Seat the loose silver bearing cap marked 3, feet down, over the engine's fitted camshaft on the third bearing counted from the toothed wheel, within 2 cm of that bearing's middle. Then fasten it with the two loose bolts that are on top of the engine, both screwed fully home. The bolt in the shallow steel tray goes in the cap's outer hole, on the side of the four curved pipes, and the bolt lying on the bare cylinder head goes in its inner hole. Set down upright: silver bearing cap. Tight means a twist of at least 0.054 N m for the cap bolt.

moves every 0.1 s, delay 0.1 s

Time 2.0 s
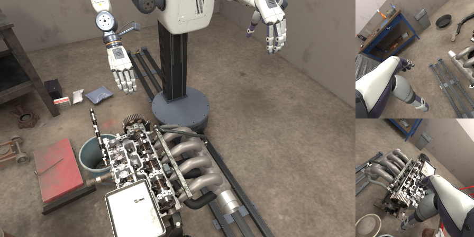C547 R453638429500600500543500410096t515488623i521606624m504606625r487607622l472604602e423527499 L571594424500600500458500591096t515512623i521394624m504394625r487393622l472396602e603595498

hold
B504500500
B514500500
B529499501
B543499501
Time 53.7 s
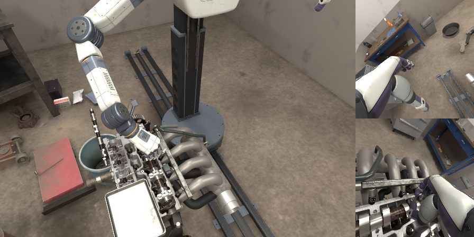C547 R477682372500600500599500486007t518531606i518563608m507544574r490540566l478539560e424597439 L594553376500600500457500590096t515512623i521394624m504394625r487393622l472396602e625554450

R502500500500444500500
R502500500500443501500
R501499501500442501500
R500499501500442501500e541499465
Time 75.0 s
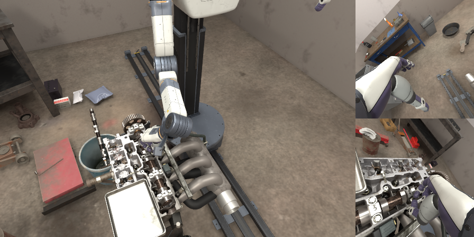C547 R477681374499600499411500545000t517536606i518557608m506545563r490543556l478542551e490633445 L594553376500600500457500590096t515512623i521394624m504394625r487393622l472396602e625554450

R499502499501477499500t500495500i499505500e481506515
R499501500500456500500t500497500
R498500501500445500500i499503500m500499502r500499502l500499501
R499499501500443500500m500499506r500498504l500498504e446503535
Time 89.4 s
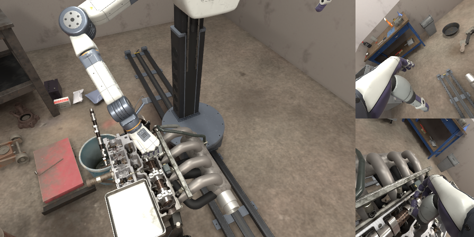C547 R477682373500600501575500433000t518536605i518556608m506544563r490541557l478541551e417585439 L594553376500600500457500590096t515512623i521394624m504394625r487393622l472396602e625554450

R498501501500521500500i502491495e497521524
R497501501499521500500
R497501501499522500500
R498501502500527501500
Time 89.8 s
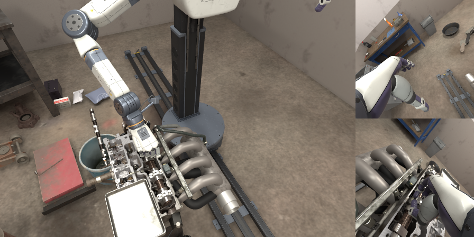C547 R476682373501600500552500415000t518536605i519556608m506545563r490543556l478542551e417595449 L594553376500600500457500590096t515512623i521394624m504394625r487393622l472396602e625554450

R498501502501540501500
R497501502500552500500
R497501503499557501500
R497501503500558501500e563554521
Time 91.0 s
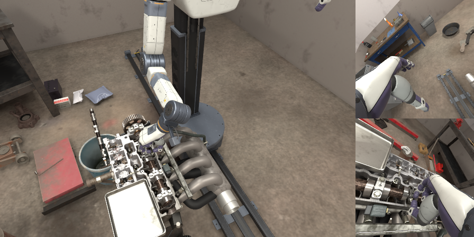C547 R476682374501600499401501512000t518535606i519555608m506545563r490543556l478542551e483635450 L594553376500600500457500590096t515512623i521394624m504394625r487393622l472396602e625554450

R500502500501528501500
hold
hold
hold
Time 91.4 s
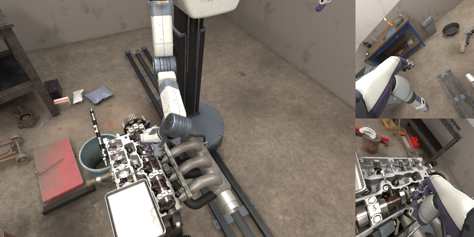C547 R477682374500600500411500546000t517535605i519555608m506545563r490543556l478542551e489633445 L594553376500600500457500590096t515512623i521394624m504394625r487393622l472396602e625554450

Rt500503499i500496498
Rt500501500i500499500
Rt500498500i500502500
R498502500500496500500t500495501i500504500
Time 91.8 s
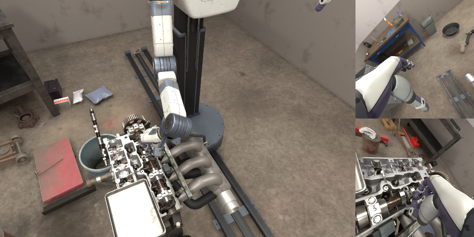C547 R477682374500600500411500546000t517535606i519555608m506545563r490543556l478542551e489633445 L594553376500600500457500590096t515512623i521394624m504394625r487393622l472396602e625554450

R498501500500477500500t500495500i500505500e480506516
R498500500500456500500
R498500501500445500500t500501500i499504500m500499504r500499502l500499501
R498500501500443499500m500500506r500498506l500499503e445503535
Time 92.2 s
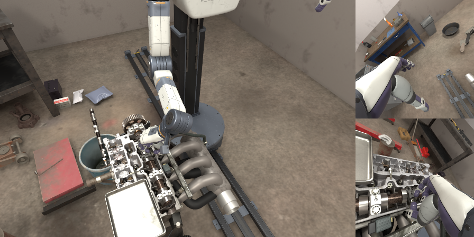C547 R476682374499600500400499506008t517530606i519560608m506545563r490543556l478542551e476636455 L594553376500600500457500590096t515512623i521394624m504394625r487393622l472396602e625554450

R499500500500443499500m500500506r500499504l500499503
R499500499500443500500m500500506r500497504l501498506e435486525
R499500498500443500500m500499505r500498504
R499500498500443499500
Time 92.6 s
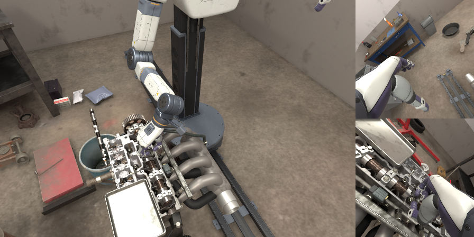C547 R475682374499600501428500431007t517532606i518563608m506544571r490540562l478539556e451631466 L594553376500600500457500590096t515512623i521394624m504394625r487393622l472396602e625554450

R500500499500443499500m500500502l500500502e432459500
R500500499500443499500r500501501
R501500498500443498500r500501501
R501500498500445498500r500501501
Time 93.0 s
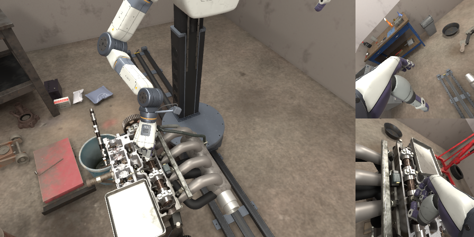C547 R476683374498600501501501400006t517532606i518563608m506543573r490540565l478539559e425612461 L594553376500600500457500590096t515512623i521394624m504394625r487393622l472396602e625554450

R500499498500457498500
R498498497499470499500r500500501
R499498498500478499500m500500501
R499498498500479499500
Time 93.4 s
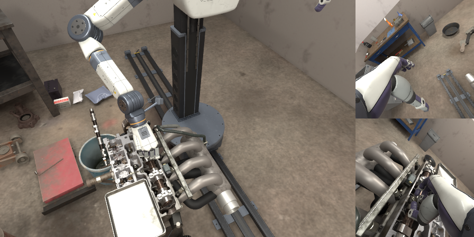C547 R476683373499600500555500416006t517532606i518563608m506543573r490540566l478539559e416592447 L594553376500600500457500590096t515512623i521394624m504394625r487393622l472396602e625554450

R498499498500479499500
R498500498500479500500
R500500498500479500500
R502499499500479499500e505514503
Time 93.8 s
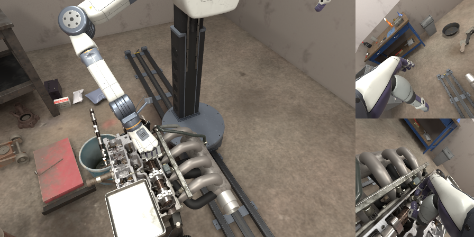C547 R475683373499600500577501437006t517532606i518563608m506543574r490540566l478539559e417586439 L594553376500600500457500590096t515512623i521394624m504394625r487393622l472396602e625554450

R502499500500478499500e507522507
R500500501500477500500
R500500500500470500500
R501500500500457500500
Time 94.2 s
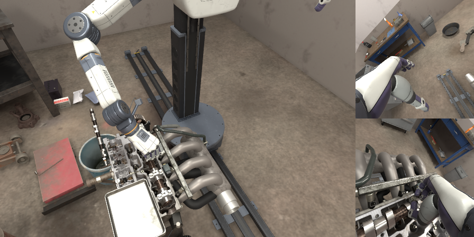C547 R476682373500600500593500465006t517532606i518563608m506543574r490540566l478539559e421594440 L594553376500600500457500590096t515512623i521394624m504394625r487393622l472396602e625554450

R503500500500447500500
R503500500500443500500
R502500500500442501500
R501500501501443501500
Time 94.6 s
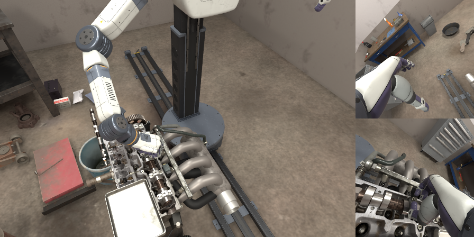C547 R477682373501600499593499537006t517532606i518563608m506543574r490540566l478539559e435602429 L594553376500600500457500590096t515512623i521394624m504394625r487393622l472396602e625554450

R500500501501442501500e541499466
R500500501500442501500
R499499500500455502500
R499499500500476502500
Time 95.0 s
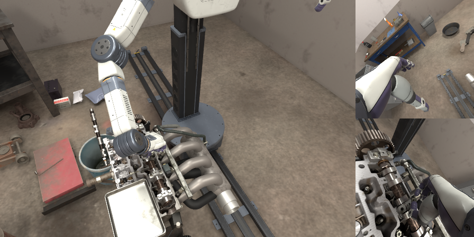C547 R477682374502600500537500593006t517532606i518563608m506543574r490540566l478539559e449601417 L594553376500600500457500590096t515512623i521394624m504394625r487393622l472396602e625554450

hold
hold
hold
hold
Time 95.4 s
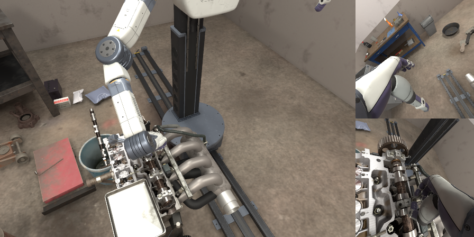C547 R477682374500600500526500597006t517532606i518563608m506543574r490540566l478539559e450601417 L594553376500600500457500590096t515512623i521394624m504394625r487393622l472396602e625554450

hold
R502501499
R503501498
hold
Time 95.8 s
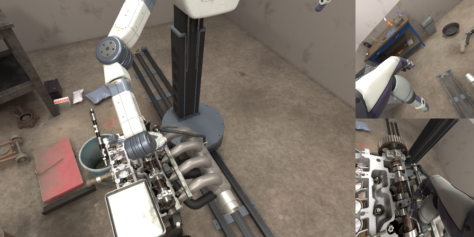C547 R477682373500600500526500597006t517532606i518563608m506543574r490540566l478539559e451601416 L594553376500600500457500590096t515512623i521394624m504394625r487393622l472396602e625554450

hold
hold
Rt500502500i500498500
Rt500505500i500495500
R500500500500501500500
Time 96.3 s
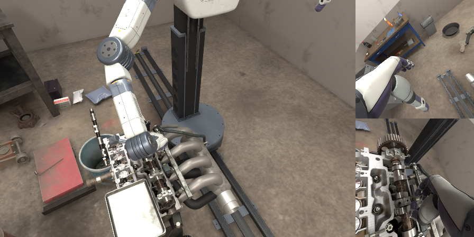C547 R478682373500600500526500597005t517533606i518562608m506543574r490540566l478539559e451601416 L594553376500600500457500590096t515512623i521394624m504394625r487393622l472396602e625554450

Ri501495500
Rt501497500i501495500
R500500500500504500500t501498500i501498499
R499501499500523500500t501502498i501496497m500500497r500500498l501500498
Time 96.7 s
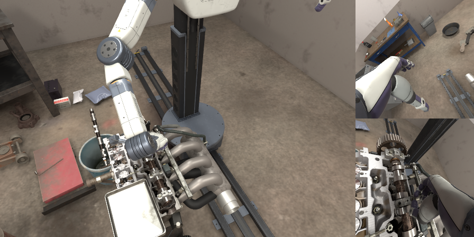C547 R478682373500600500527500596001t517534606i519558609m506543574r490540566l478539559e450601416 L594553376500600500457500590096t515512623i521394624m504394625r487393622l472396602e625554450

R499501498500544500500t501506497i501494496r500500497
R499500498500555500500m500500497l501501497e464498524
R498500499500557499500m500500497r500500497
R498500499499557499500m500500497r500500497l500500498
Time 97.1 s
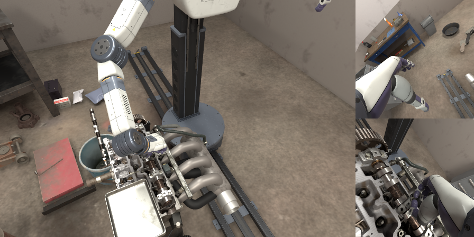C547 R478682372499600500577501563000t518536605i519556607m506543571r490540563l479540557e438601425 L594553376500600500457500590096t515512623i521394624m504394625r487393622l472396602e625554450

R498501499500558500500t501506498i501493497m500500497r500500497l500500498
R498501500500558500500m500500497r500500497l500500498e460483532
R498501500499555499500m500500497l500501498
R498501500499543499500m500500497r500501497l500501498
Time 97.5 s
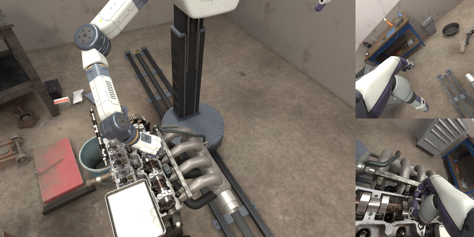C547 R477682372499600500599501487000t518536605i519556608m506544567r490540560l479540554e422595438 L594553376500600500457500590096t515512623i521394624m504394625r487393622l472396602e625554450

R499501500500531499500e485479505
R499501500500524500500m500501498l500501498
R499501501500522500500i501493496m500501498r499501499
R500501501500522500500e495490501
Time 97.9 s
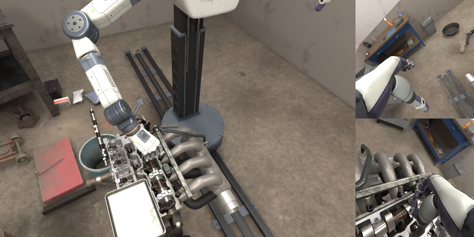C547 R476682372499600500583501445000t518536605i519556608m506544564r490541557l478541552e418587439 L594553376500600500457500590096t515512623i521394624m504394625r487393622l472396602e625554450

R500501501500522500500e496500507
R501501501500522499500r500502499
R501501501500522499500
R501501501500522500500
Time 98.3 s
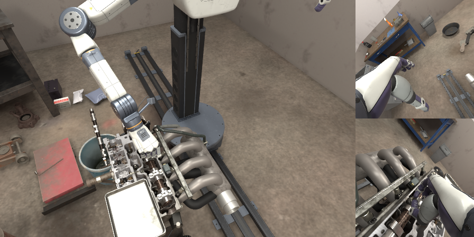C547 R476682372500600500562500422000t517536605i519556608m506545563r490543556l478542551e416589444 L594553376500600500457500590096t515512623i521394624m504394625r487393622l472396602e625554450

R501501501500523500500
R502502501500532500500
R501502501500545501500
R500502502500555501500
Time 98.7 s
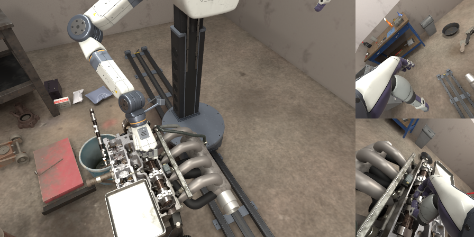C547 R476682372500600500527500404000t516535605i519555608m506545563r490543556l478542551e422607457 L594553376500600500457500590096t515512623i521394624m504394625r487393622l472396602e625554450

R500502502500559500500
R501502501500558500500e565553514
R502502501501558501500
R502502501501557501500
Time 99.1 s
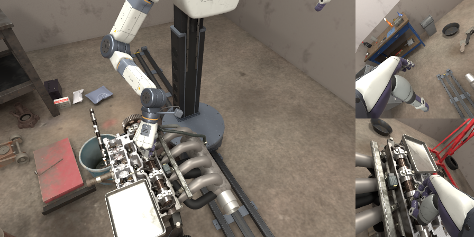C547 R476682373501600499448500415000t517535605i519555607m506545563r490543556l478542551e447629465 L594553376500600500457500590096t515512623i521394624m504394625r487393622l472396602e625554450

R502502500501558501500e568522480
R503502500501558500500
R503502499501557500500
R503502499501557500500
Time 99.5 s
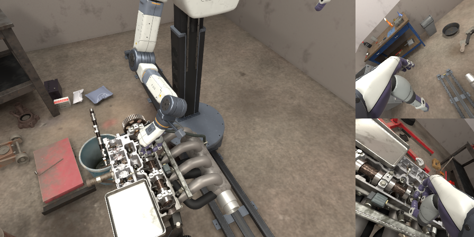C547 R476682374500600499402500480000t516535606i519555607m506545563r490543556l478542551e473636455 L594553376500600500457500590096t515512623i521394624m504394625r487393622l472396602e625554450

R503502499501556500500e548490461
R503502499502541500500
R502502498502519500500
hold
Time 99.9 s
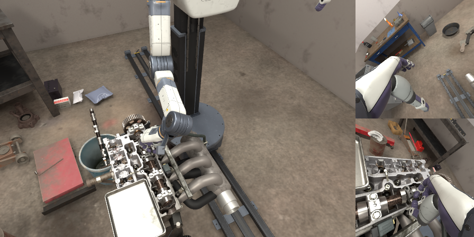C547 R477682374499600499411499545000t516536605i519556608m506545563r490543556l478542551e486633444 L594553376500600500457500590096t515512623i521394624m504394625r487393622l472396602e625554450

hold
hold
Rt501503499i500497498
Rt500499500i500501500
R501502499501496499500t500497500i500503500
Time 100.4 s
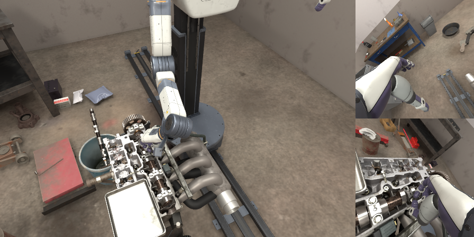C547 R477682374499600499411499546000t516536605i519556608m506545563r490543556l478542551e486632444 L594553376500600500457500590096t515512623i521394624m504394625r487393622l472396602e625554450

R500502499501477499500t500495500i499504500
R499501500501456499500t500497500
R499500501500445499500
R499501501500442499500i500502500e443502534
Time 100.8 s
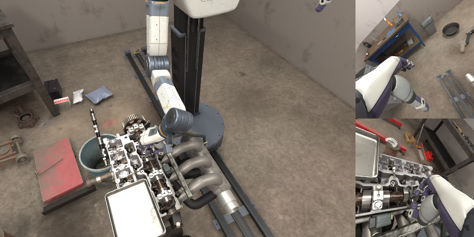C547 R476682373500600500400500496006t516532605i518560607m506545563r490543556l478542551e475635454 L594553376500600500457500590096t515512623i521394624m504394625r487393622l472396602e625554450

R499501500500442500500i500503500m500500501
R499501499500442500500m500499503r500499502l500499501
R500500499501442500500e433477517
R501500500501443499500l500500501
